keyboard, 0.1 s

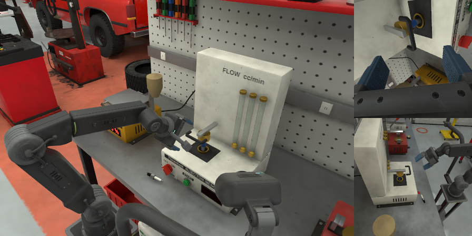R 15 529 709, 51 67 54, -46 74 -49, 94. Camera 815, 0 54 84, 100 0 0

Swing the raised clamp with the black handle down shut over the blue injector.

esc
